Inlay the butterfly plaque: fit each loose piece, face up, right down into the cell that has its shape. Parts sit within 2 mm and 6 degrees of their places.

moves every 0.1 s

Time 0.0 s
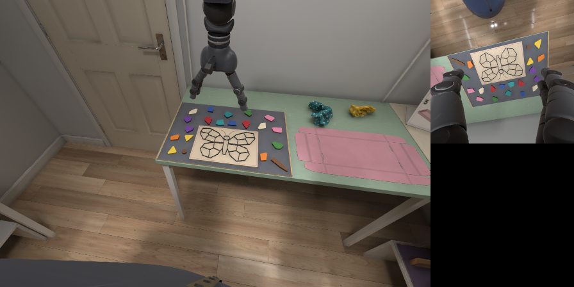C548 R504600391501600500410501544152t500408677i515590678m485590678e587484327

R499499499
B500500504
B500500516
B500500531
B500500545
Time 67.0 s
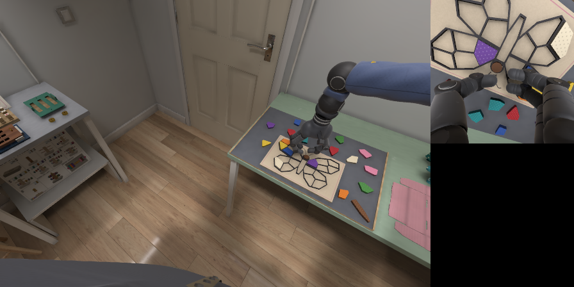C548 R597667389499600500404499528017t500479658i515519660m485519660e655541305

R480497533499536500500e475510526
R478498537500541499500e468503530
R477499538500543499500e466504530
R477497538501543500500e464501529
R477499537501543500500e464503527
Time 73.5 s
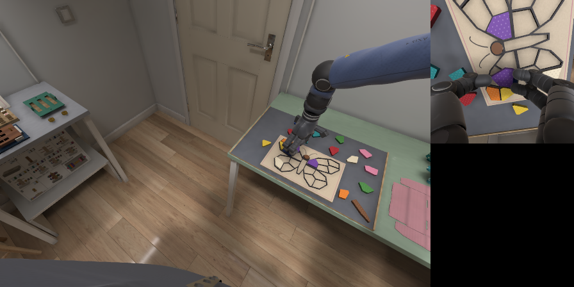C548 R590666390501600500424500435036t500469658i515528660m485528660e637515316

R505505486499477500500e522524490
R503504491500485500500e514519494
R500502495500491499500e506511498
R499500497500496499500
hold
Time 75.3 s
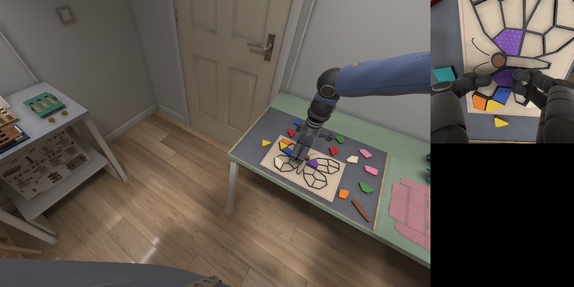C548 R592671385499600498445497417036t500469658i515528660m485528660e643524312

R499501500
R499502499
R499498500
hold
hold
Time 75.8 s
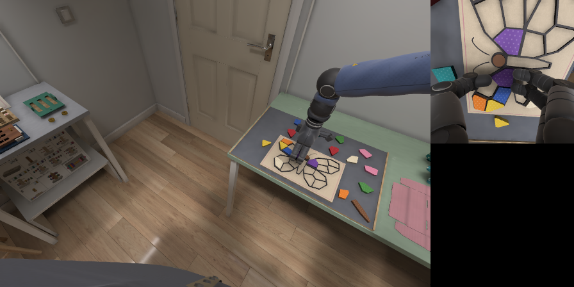C548 R592671385499600497445497417036t500469658i515528660m485528660e643524313

R499499499
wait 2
Rt500503500i500497500
Rt500501500i500499500m500499500
Rt500499500i500501500m500501500
Rt500498500i500503500m500503500
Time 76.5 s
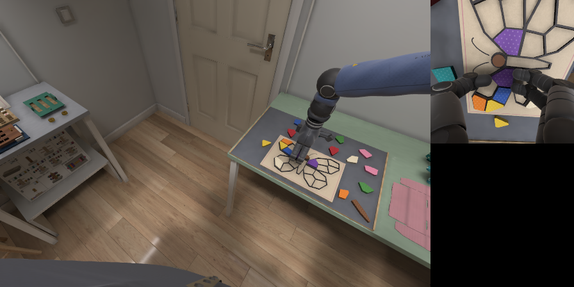C548 R592671385499600498445497417037t500469659i515528660m485528660e643524313

Rt500496500i500504500m500504500
Rt500497500
Rt500499500m500502500
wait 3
R499495499
R499492500500499500500
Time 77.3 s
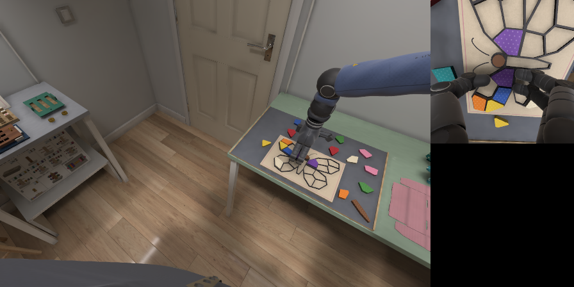C548 R592671385499600498445497417043t500466659i515532660m485532660e644524312

R500489506500495500500e501503500
R502488513500490500500e500508502
R506492523500481500500e492505508
R508496533501473499500
R509498541501467499500
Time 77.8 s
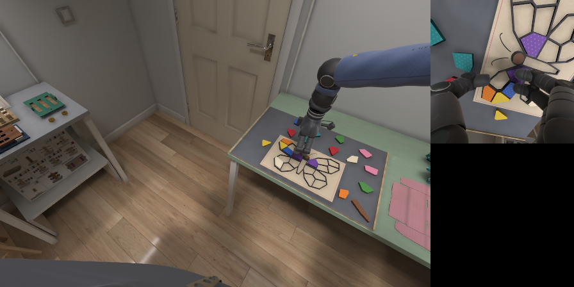C548 R595667395499600498470497405043t500466659i515532660m485532660e640523316

R511498546501462499500
R512498548501460499500
R512498549502460499500e460500526
R512499548502460500500e458504526
R512499547502460500500e460510524
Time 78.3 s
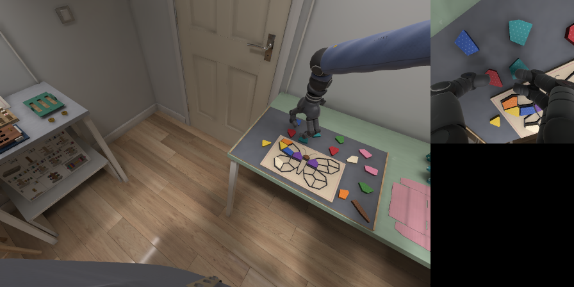C548 R602667421500600498543498410043t500466659i515532660m485532660e619522329

R511501543502464500500e469524521
R510503538502469499500e477534517
R507505528502476499500e482536514
R504506519501483500500e487531510
R503503510501491500500e490521507
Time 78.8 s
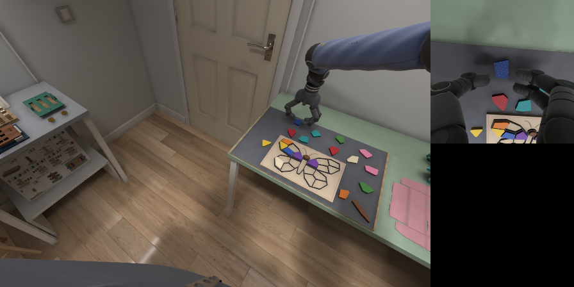C548 R607669440500600499583500444043t500466659i515532660m485532660e608535337

R501501505501496499500e492515505
R499500501501498499500
hold
hold
hold
hold
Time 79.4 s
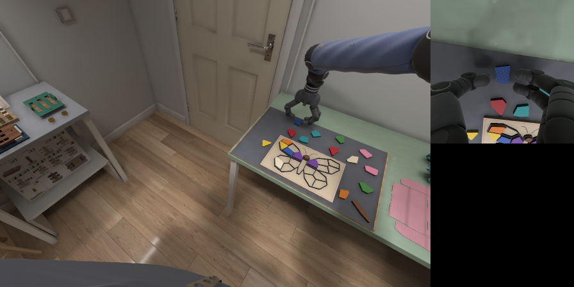C548 R608670441500600500585500447043t500466659i515532660m485532660e607537338

R499500499t500502500i500499500m500499500
R499502499t500504499i500498499m500498499
R500504499t500502500i500498500m500499500e499515502
R500504499t500502499i500498499m500499499e500518502
R500504498t500503499i500497499m500497499e498518502
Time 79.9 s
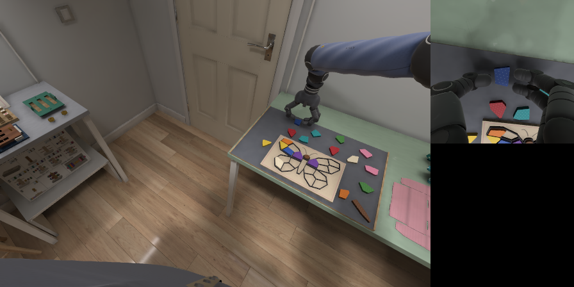C548 R608672441500600500585500447038t500470658i515530660m485531660e608540337

R499504499t500502500i500497500m500496500e496517503
R498505498t500500501i500499500m500499500e497515503
R499502499i500500501m500500501e495514502
Rm500500501e495513502
hold
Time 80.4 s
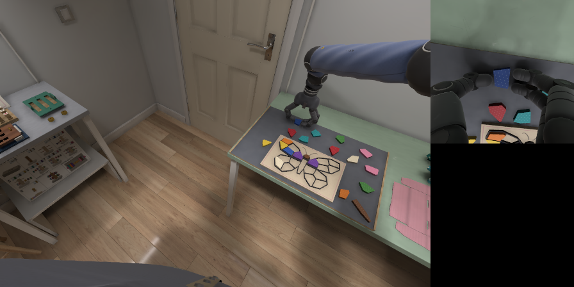C548 R608674441500600500585500447036t500470659i515528660m485528660e609544337

R499498499t500501500i500499500m500499500
hold
Rt500502499m500499499
Rt500505500i500495500m500495500
hold
Ri500495500m500495500
Rt500502500i500495500m500495500
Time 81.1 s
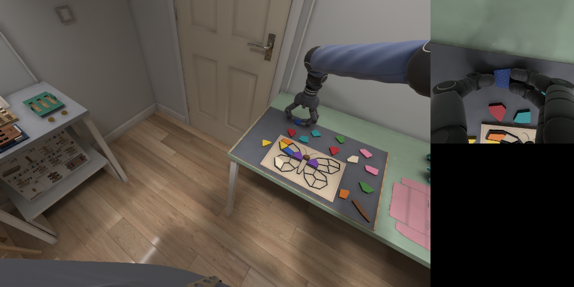C548 R608674441500600500585500447025t500475659i515523660m485523660e609544337

Rt500502500i500495500m500495500
Rt500498500i500499500m500499500
Rt500500499i500499499
Rt500502498i500499499m500499499
hold
Rt500503499i500497499m500497499
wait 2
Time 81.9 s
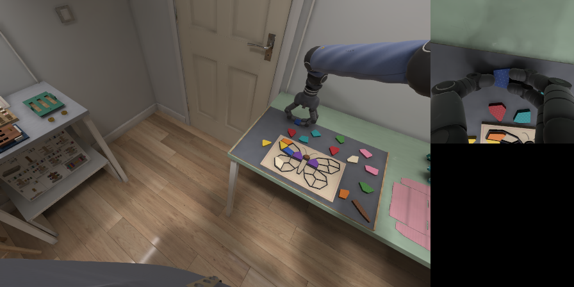C548 R608674441500600500585500447023t500475659i515521660m485520660e609544337

R499496499t500504498
R499493498500501500500i500497499e499508501
R499489492500504500500e509504497
R501488485500508500500e518499492
R502485474500514500500
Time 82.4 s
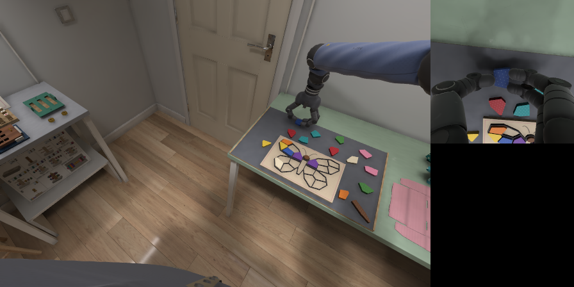C548 R609671438500600500582500442022t500475658i515521660m485520660e615543334

R502486462499520500500
R502487454500525500500
R502492449500528500500
R503496446499529501500
R504498445498530501500e538498469
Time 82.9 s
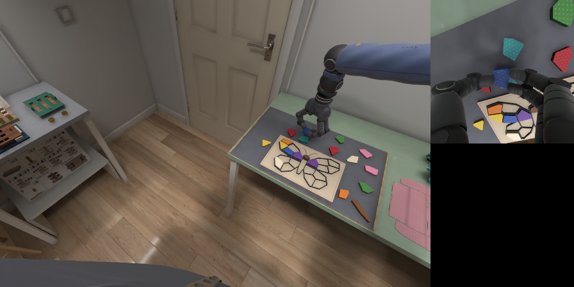C548 R610666414501600501547500412022t500475658i515521660m485520660e641538317

R503499445498530501500e535498469
R502499446499529501500e535503467
R504500445499529500500
R504501446498529500500
R503502452499527501500
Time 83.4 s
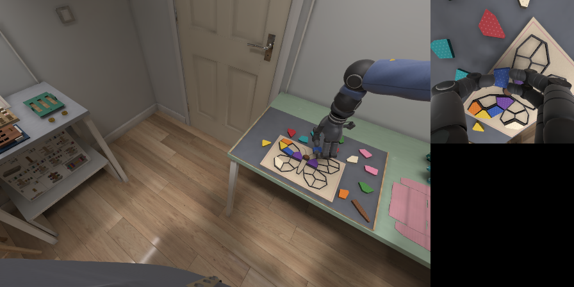C548 R612666384501600500493500400022t500475658i515521660m485520660e661539298

R502504458499523501500
R501505468498517501500
R500504478498512500500
R500503487499508500500
R499501493
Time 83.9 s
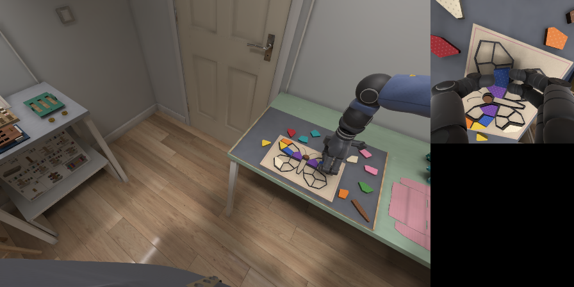C548 R613668369500600500463500407022t500475658i515521660m485520660e669543287

R499500497499501500500
R499499498
hold
hold
hold
R499500500
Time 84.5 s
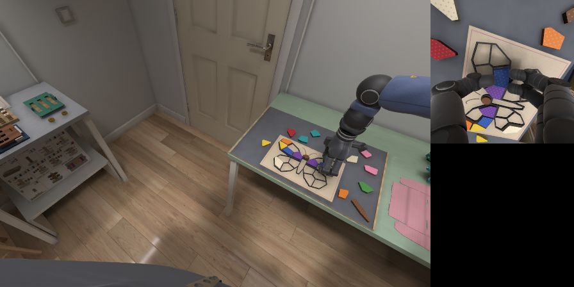C548 R613669368500600499463499407022t500475658i515521660m485520660e669543287

R499501499500500501500
R498502499
R498503499
R499502500
R499501500501500500500
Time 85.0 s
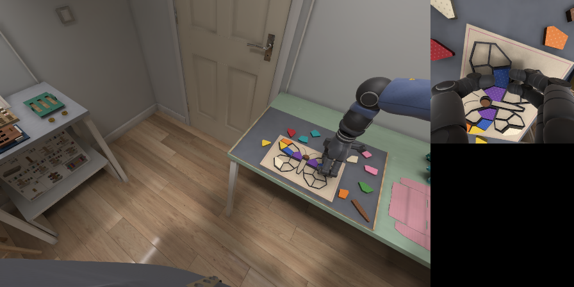C548 R613671368499600499463499407022t500475658i515521660m485520660e669544287

R499500499
R499500499
R499501500e499501501
Re499500502
R499498499
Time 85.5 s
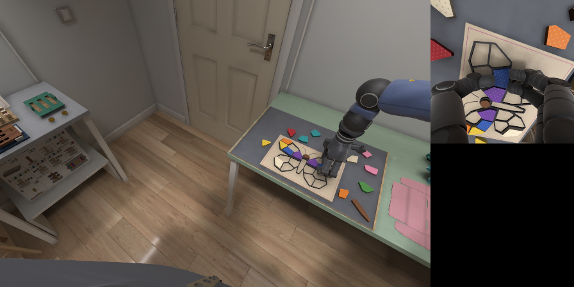C548 R613672368499600499463499407022t500475659i515521660m485520660e669545287

hold
hold
hold
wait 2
Rt500503499
Rt500501500i500499500m500499500
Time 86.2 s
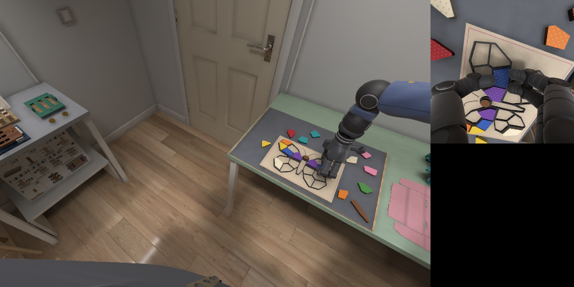C548 R613672368499600499463499407022t500475659i515520660m485520660e670545286

Rt500499500i500501500m500501500
Rt500498500i500503500m500503500
Rt500496500i500504500m500504500
Rt500498500i500504500m500504500
hold
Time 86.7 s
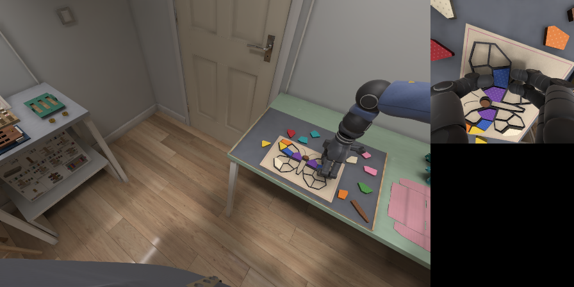C548 R613672368499600499463499407030t500472659i515525660m485524660e670545286

Rt500501500
Rm500501500
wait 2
R499496500
R499492499500501500500
R501489494500504500500
R504489487500507500500
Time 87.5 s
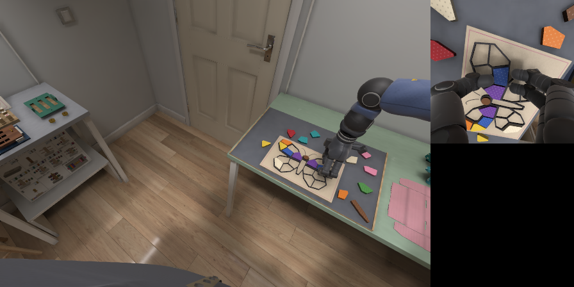C548 R613670367499600499460499408030t500473659i515525660m485525660e670544285

R509492476500514500500
R513496466500520500500
R517499457500525500500
R519499453500528500500e522506455
R519499451499529500500e520504455
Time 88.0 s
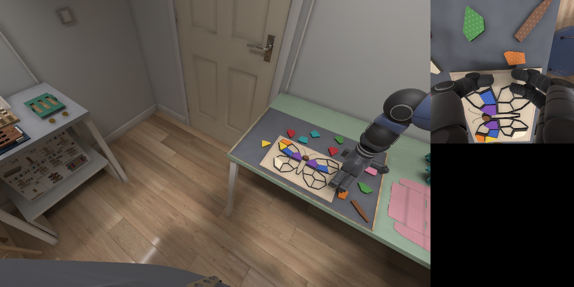C548 R621667348499600501428500431030t500473659i515525660m485525660e681545266

R519500452499529500500e519504453
R517502457499527500500
R515505462499523500500
R511503472499517500500
R507505480499512499500
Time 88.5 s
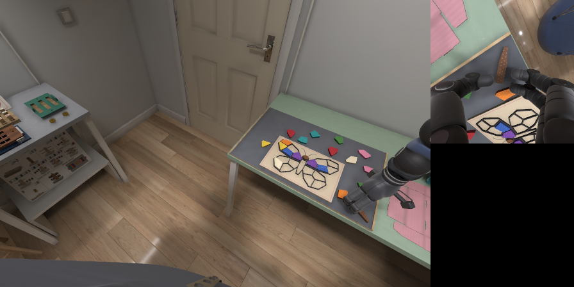C548 R629670326499600500404500470030t500473659i515525660m485525660e688548244

R504503488500507499500
R501501493500503500500
hold
hold
R499499500
hold
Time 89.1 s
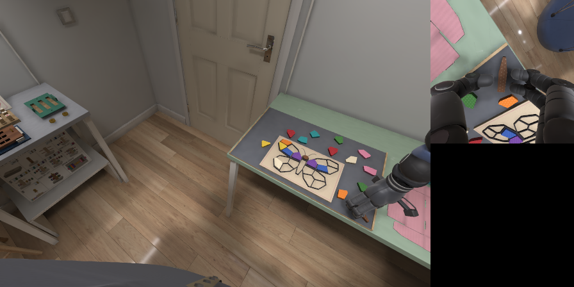C548 R631671323500600500403500477030t500473659i515525660m485525660e689549241

hold
hold
R499500500t500501500i500499500m500499500
R498502500t500503499i500498499m500498499
R498504500t500501500i500499500m500499500
R498504500t500502499i500498499m500498499
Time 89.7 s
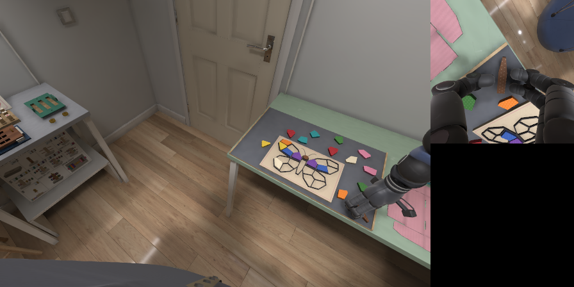C548 R631673323500600500403500477027t500475658i515524660m485524660e689550241

R498504500t500503498i500498499m500498499
R499503500t500503500i500497500m500497500
R499503500t500500501i500500501m500499500
R499502500m500500501
R499501500t500499500i500499500
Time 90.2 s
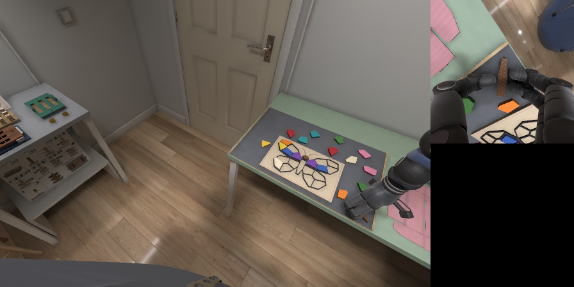C548 R631675323500600500403500477023t500476658i515522660m485522660e689551242

Ri500499500
Rt500501500m500499500
Rt500503499i500498499m500497499
Rt500504499i500498499
Rt500504500i500496500m500496500
Rt500503501i500496501m500496501
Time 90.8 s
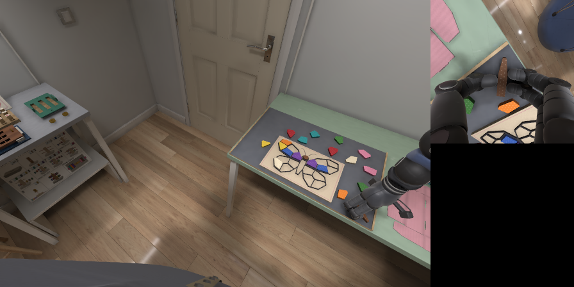C548 R631676323500600500403500477016t500481658i515519659m485518659e689552242

Rt500503501i500496501m500496501
Rt500503500i500496500m500495500
Rt500500501i500495500m500495500
Rt500500499i500499499m500499499
Rt500502498i500499498m500498498
Ri500499499
Rt500503499i500498500
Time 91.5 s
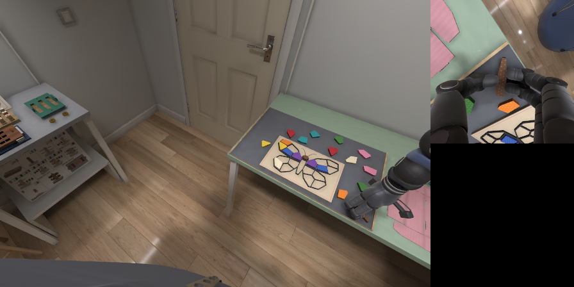C548 R631676323500600500403500477011t500482658i515516660m485515660e689552242

Rt500504499i500497500m500498500
Ri500497499
Rm500497499
hold
R498499499
R498496499
R497492501500501500500
R494488506500503500500
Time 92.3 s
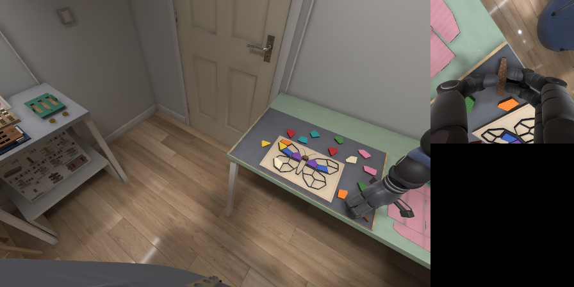C548 R630674324500600500402500478011t500482659i515516660m485515660e689551242

R488486513500506500500
R480486522499511500500e492491529
R473487530499515500500e487481542
R468489537500518499500e481481551
R464492540500520500500e478492552
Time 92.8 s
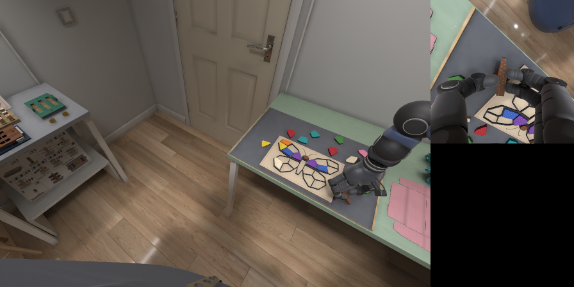C548 R618668339500600499400500504011t500482659i515516660m485515660e683544260

R463495541500520500500e478502549
R464497541500520500500e477505547
R463500541500520501500e474502546
R464501540500520501500e470492546
R468501535500518500500e472495540
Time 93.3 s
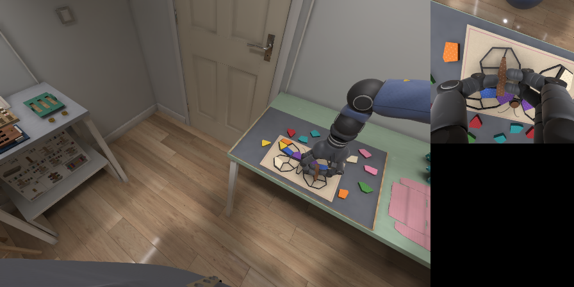C548 R599667361500600498409500541011t500482659i515516660m485515660e668541288

R473500530501515500500e477502531
R479503522501511500500
R486504515501507500500
R492502508501504500500
R495500503501502500500
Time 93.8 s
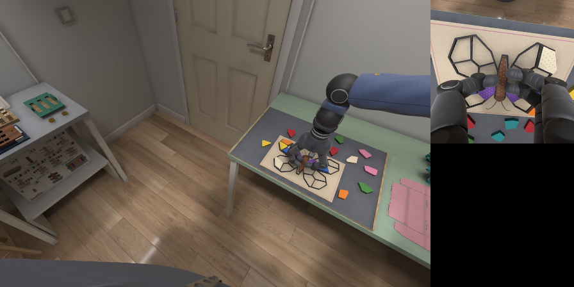C548 R591669371500600499417500555011t500482659i515516660m485515660e660543299

R498499501501501500500
hold
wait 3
R499499500
R499501500500501499500
R499503499500501498500
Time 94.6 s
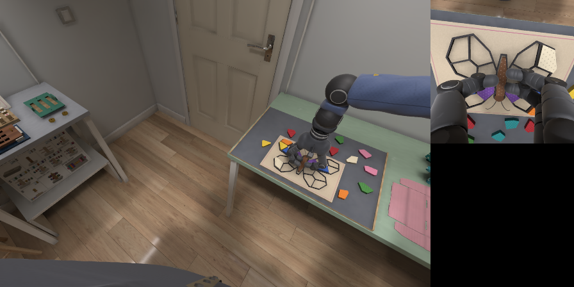C548 R591670371500600499418501557011t500482659i515516660m485515660e660544300

R499503499
R499502500500500499500
R499502500
hold
R499501499
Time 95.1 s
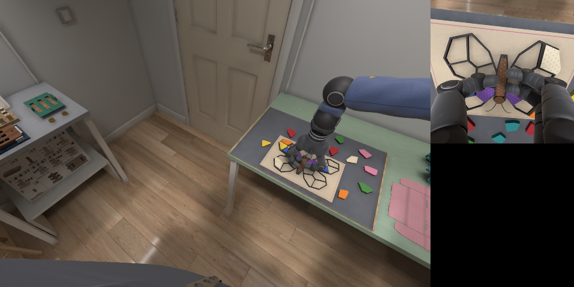C548 R591672371501600499418502557011t500482659i515516660m485515660e659545301

hold
R499501499
Rt500504497m500498499
hold
R498499500
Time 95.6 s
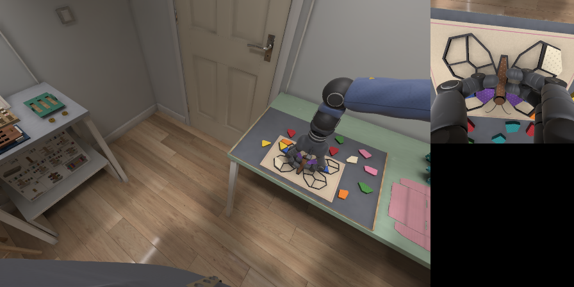C548 R591672371502600499418502557011t500482658i515516660m485515660e659545301

hold
hold
Rt500502499i500498499m500499500
Rt500501500i500499500
Rt500499500i500501500m500501500
Rt500497500i500503500m500503500
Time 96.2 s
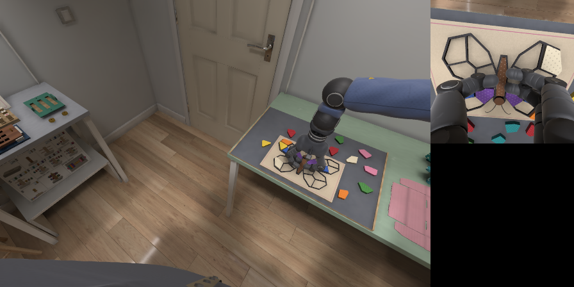C548 R591672371502600499418502557011t500482659i515516660m485515660e659545301

Rt500496500i500505500m500505500
Rt500491500i500510500m500510500
Rt500486500i500515500m500516500
Rt500488500m500513500
hold
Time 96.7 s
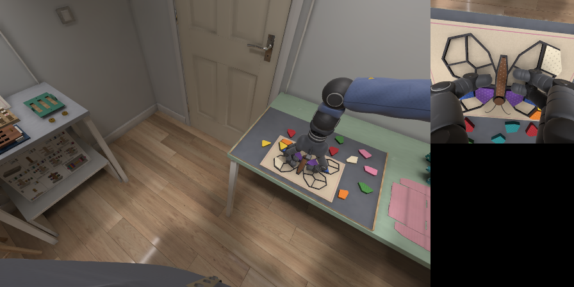C548 R591673371502600499418502557040t500468659i515530660m485530660e659545301

hold
hold
hold
R499496499
R500493500
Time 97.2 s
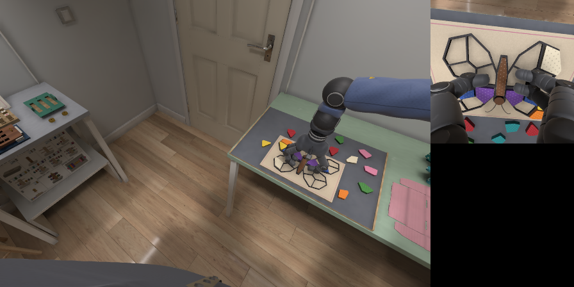C548 R591672371501600499418502557046t500465659i515533660m485533660e659545301

R502489506500501500500
R504487514500503500500
R508490526500504500500
R512494537500505500500e487498514
R516497547500507500500e484500518
